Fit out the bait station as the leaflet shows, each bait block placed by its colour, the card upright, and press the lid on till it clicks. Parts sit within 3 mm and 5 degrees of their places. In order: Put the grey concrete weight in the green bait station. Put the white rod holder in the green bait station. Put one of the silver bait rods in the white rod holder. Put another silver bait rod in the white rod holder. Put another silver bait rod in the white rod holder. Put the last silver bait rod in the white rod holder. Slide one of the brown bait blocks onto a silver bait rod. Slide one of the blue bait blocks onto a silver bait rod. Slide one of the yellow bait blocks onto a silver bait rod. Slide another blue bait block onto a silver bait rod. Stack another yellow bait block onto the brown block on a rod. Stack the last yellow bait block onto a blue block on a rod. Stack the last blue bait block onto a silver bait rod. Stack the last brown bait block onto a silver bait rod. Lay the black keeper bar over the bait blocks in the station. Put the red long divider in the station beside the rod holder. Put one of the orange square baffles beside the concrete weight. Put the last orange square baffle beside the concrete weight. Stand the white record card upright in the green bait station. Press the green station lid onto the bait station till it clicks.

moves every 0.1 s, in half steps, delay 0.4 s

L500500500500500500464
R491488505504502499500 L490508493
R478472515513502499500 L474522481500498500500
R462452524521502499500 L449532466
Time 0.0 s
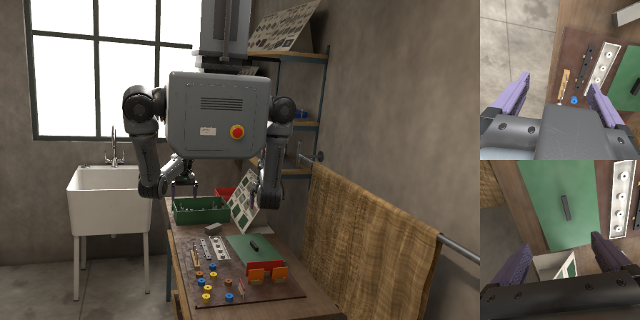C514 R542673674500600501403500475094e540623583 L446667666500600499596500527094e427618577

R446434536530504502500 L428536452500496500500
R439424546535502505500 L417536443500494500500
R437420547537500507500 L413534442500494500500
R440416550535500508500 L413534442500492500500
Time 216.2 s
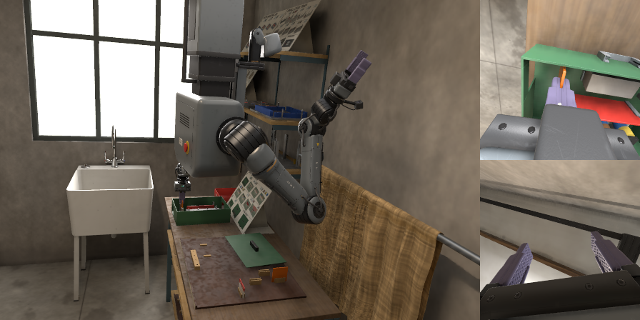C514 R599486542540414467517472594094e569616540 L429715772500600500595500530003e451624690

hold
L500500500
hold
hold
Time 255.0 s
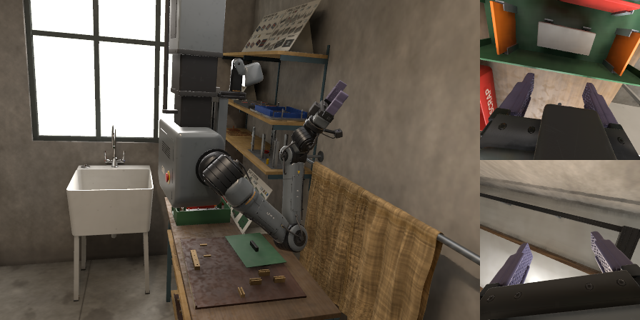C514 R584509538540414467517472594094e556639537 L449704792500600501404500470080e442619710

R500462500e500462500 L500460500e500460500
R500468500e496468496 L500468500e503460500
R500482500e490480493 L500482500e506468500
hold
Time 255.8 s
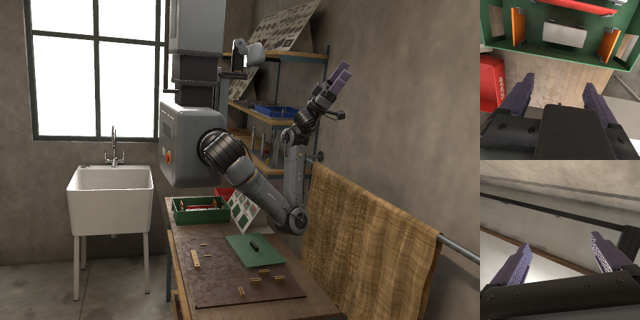C514 R584495538540414467517472594094e555626536 L449690792500600500404500470080e443603711

L515504481500500500460
L531508457500498500460
L546514432500498500460
L555514418e505590441
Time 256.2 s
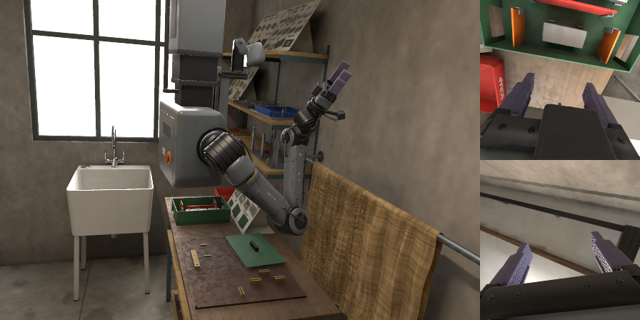C514 R584495538540414467517472594094e554626536 L449691792500600501404500470080e443603711

L561514410499500499460e524588434
L563516409499500499473e545584428
L561518413e564580419
L561522413497498500500e570574408
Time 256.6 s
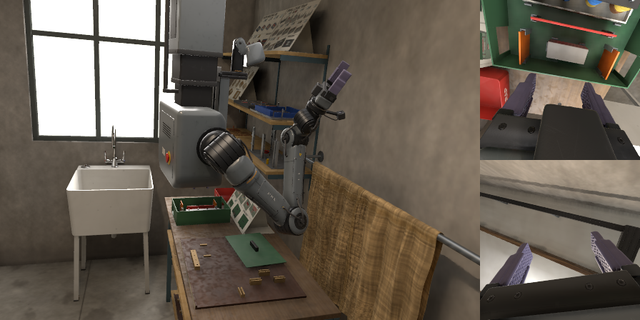C514 R584495538540414467517472594094e554626536 L457692782500600502405500470068e441614705

L563526412e561560407
L563528412499498501500
L561526413
L561522413
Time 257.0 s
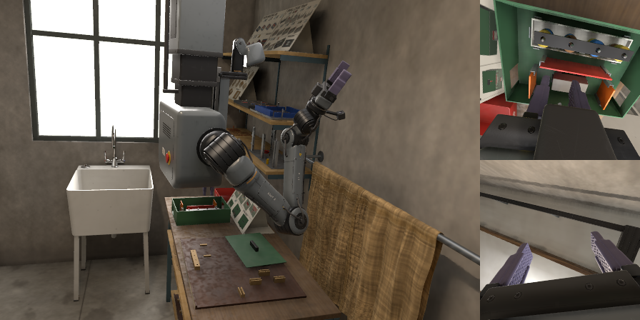C514 R584495538540414467517472594094e554626536 L472696760500600501405501469034e453637683

L563520412
L564518413500498500500e517524421
L564514413e511520424
L563510412e509514431
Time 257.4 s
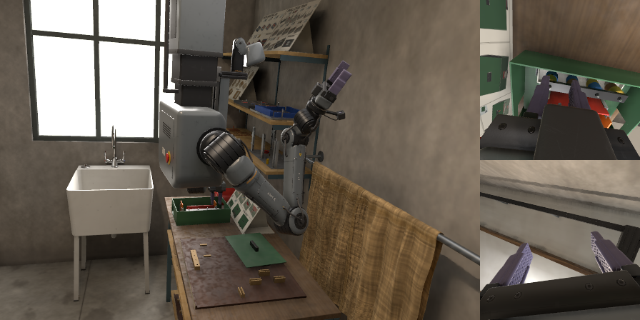C514 R584495538540414467517472594094e554626536 L485702741500600501405500468034e461646665

L563508412e502508438
L561508413497498500500
L563506412
L564506410
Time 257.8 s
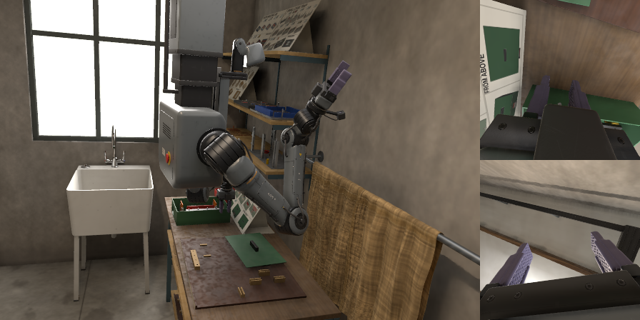C514 R584495538540414467517472594094e555626536 L499705721500600502405500468034e464650648

L564508413500498500500
L562508417
L562510417
L562514417
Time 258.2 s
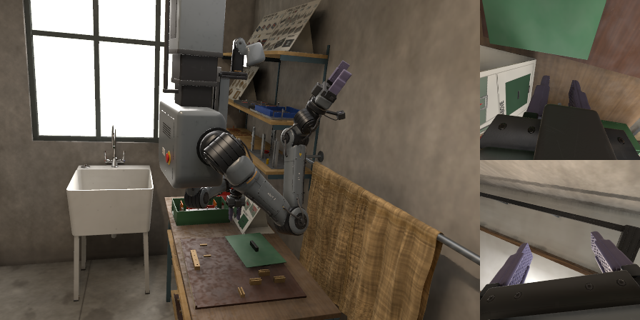C514 R584495538540414467517472594094e554626536 L513706701500600501406500467034e463651637

L561518416
L558518419
L545520436
L530522459
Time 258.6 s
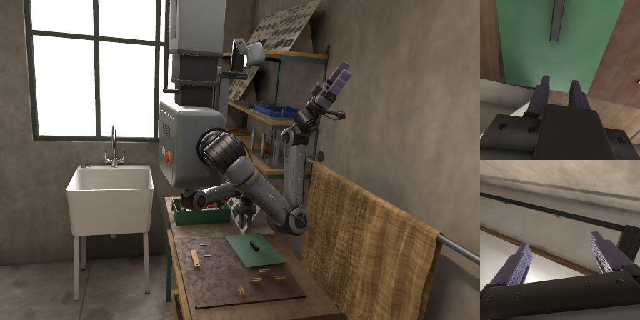C514 R584495538540414467517472594094e554626536 L527709682499600501406500466034e460652634

L513514482
hold
hold
hold
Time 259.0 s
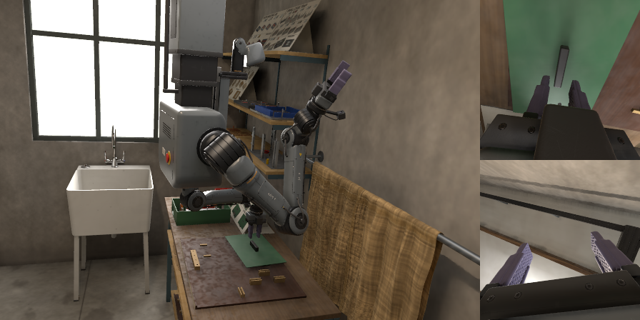C514 R584495538540414467517472594094e554626536 L536713669499600501406500466034e459652637

hold
hold
L499500501
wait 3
L497512497500498500500
L496526496
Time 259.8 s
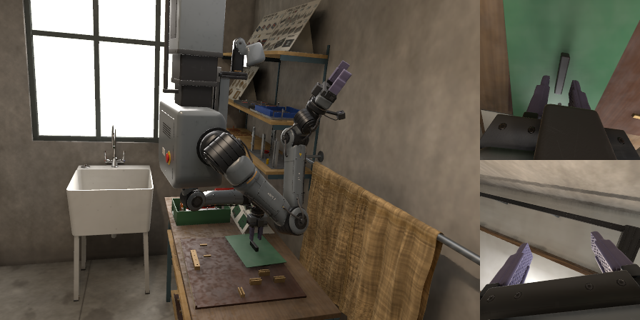C514 R584495538540414467517472594094e554626536 L537714668500600501406500466034e459652638

L494540497
L497546500
L500540500
L500528500
L501514499
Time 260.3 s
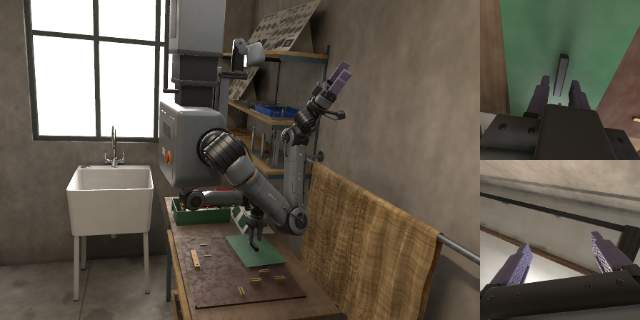C514 R584495538540414467517472594094e554626536 L537718667499600501406500465034e457652642

L500504500
hold
L500500500500500500466
hold
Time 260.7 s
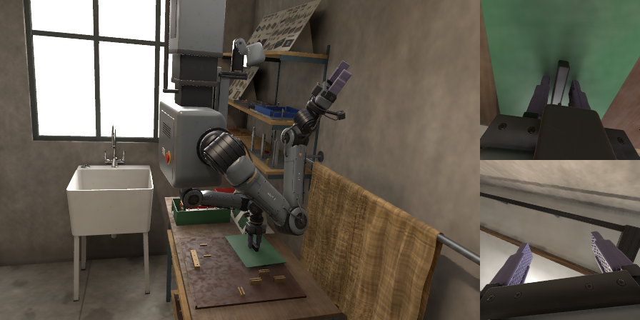C514 R584495538540414467517472594094e554626536 L536725667499600501406500465034e456651647

hold
hold
hold
hold
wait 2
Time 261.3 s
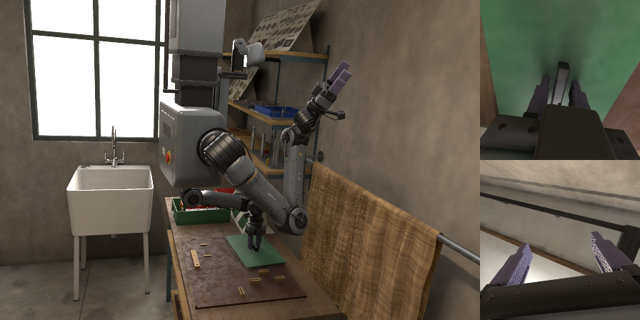C514 R584495538540414467517472594094e554626536 L537726667499600501406500465024e456651647

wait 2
Le501498510
Le505496523
Le509492533
Le510490537
L501500501500500500500e511488541
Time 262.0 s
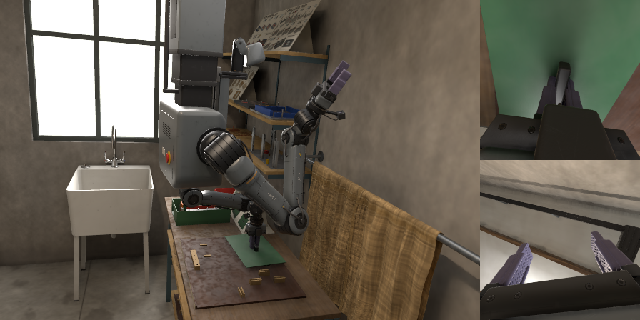C514 R584495538540414467517472594094e554626536 L537726667500600501406500465016e456651648

Le511488544
Le511484547
Le510482548
Le511478550
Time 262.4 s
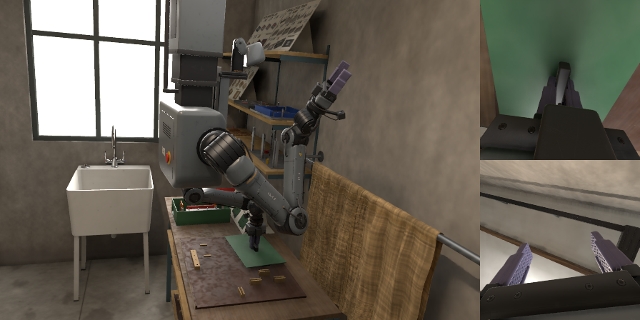C514 R584495538540414467517472594094e554626536 L537726667500600501406500465016e457650654

Le512476551
Le512474551
Le514474547
Le515472546
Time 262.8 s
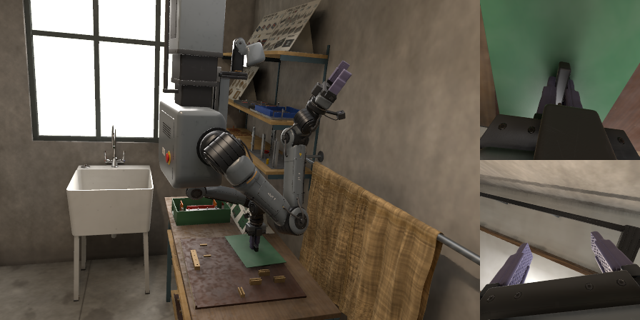C514 R584495538540414467517472594094e554626536 L537726667500600501406500465016e460645666

Le517468544
Le517468542
Le520466539
Le521466538
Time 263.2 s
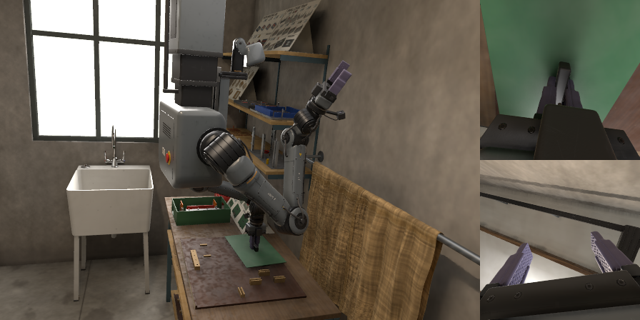C514 R584495538540414467517472594094e555626536 L537726667500600501406500465016e463639677

Le523466533
Le523466531
Le526464528
Le526464525
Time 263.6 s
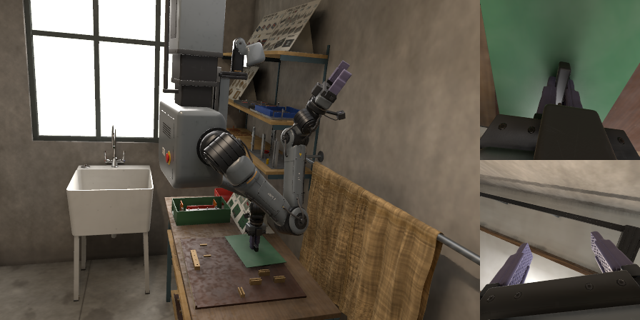C514 R584495538540414467517472594094e554626536 L537726667500600501406500465016e468632685

Le527464524
Le529464519
L500490500e525466518
L499470501e509472519
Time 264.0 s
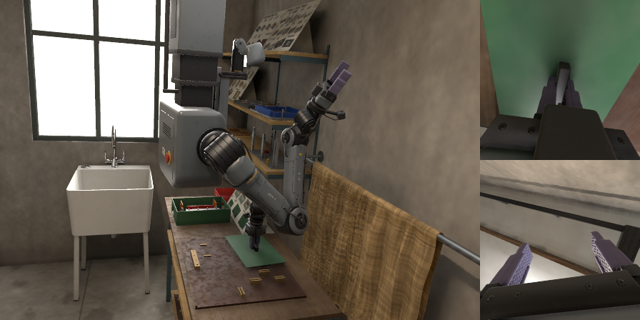C514 R584495538540414467517472594094e554626536 L537726667500600501406500465016e473624692

L501442501e499472523
L501414501e498460530
L500398500e499454531
L501394499e500450530
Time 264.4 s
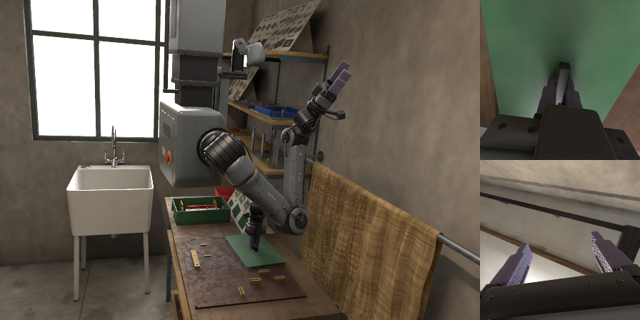C514 R584495538540414467517472594094e555626536 L536724667500600501406500465016e477617696

L500394497e510436531
L501392499e519420532
L501390501e520412528
L501390499e518406525
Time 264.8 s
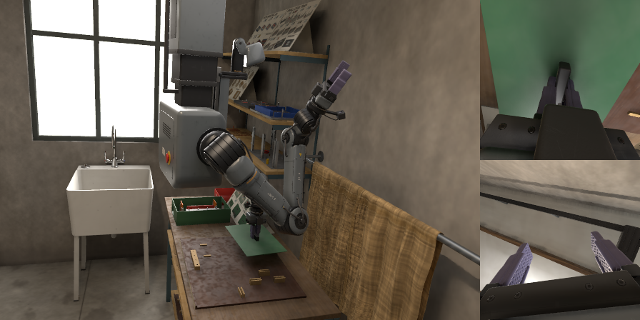C514 R584495538540414468517472595094e554626536 L536705667500600501406500465016e477608703

L488406508501496499500e499412525
L458442534503488494500e449438534
L433482557505482490500e405472536
L424508568508476485500e386488530
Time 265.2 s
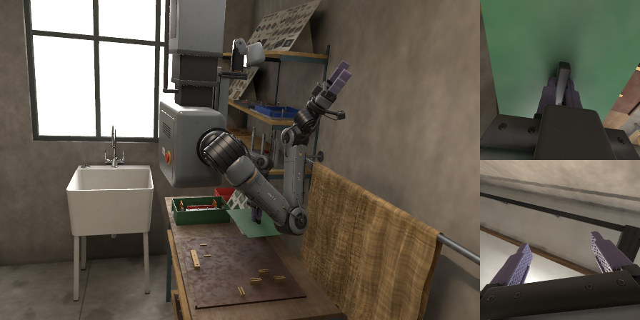C514 R584495538540414468517472595094e554626536 L536682667500600501406500465016e480589709

L430522568509470483500
L432524571512468483500
L432524574512466486500
L428526575507462490500
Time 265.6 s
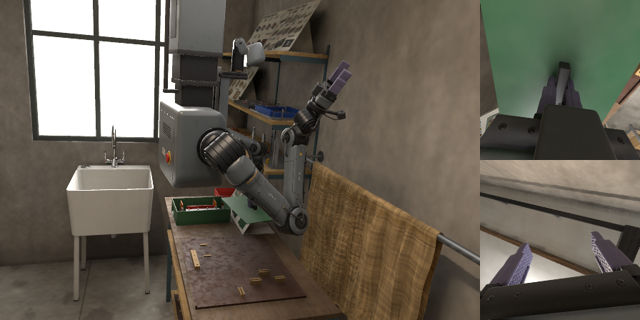C514 R584495538540414468517472595094e554626536 L526672676506600504411507455016e463581716

L427526574504460493500
L428524575502458496500
L431522575500458497500
L432522577499458499500
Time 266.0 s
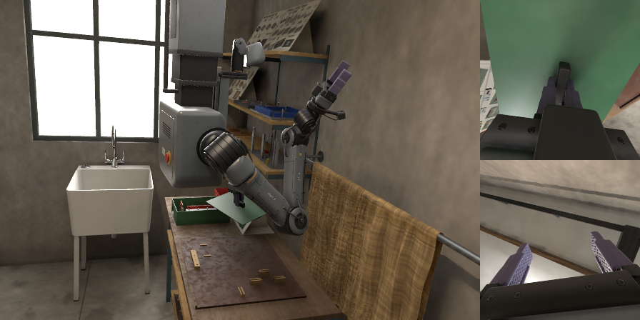C514 R584495538540414468517472595094e554626536 L511678692514598515427521435016e440579717

L432524577499456499500
L435526580500456497500
L441524580499458496500
L442524581497460497500
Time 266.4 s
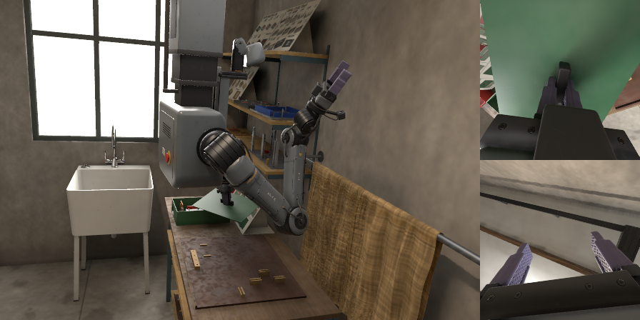C514 R584495538540414468517472595094e554626536 L495684708512597520452523415016e425574715

L443524583496460498500
L445524582489462500500
L446524583482466501500
L448522584480468502500
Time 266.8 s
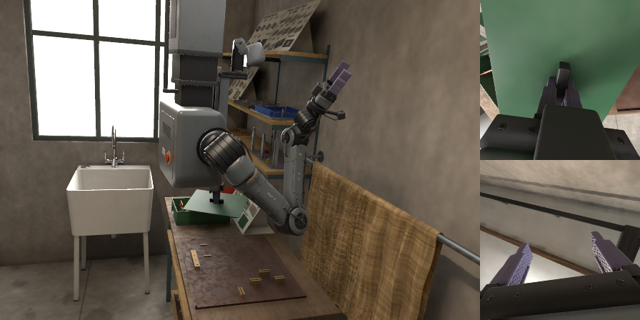C514 R584495538540414468517472595094e554626536 L482690726507597522483522404016e419571713

L450516585481470504500
L450508585483474502500
L458506575486480502500
L473518550493488501500
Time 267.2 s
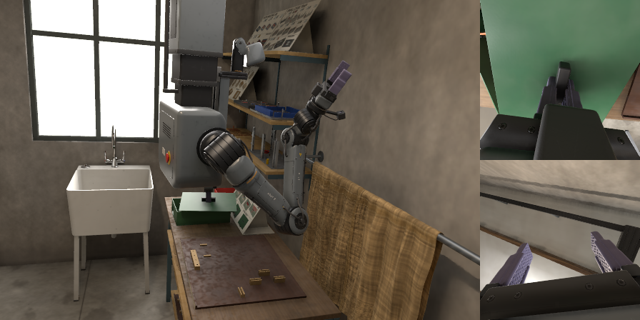C514 R584495538540414467517472594094e554626536 L469696745502599512511512401016e421573714

L489526524500494500500e527518505
L496518507e515508505
Le506498503
hold
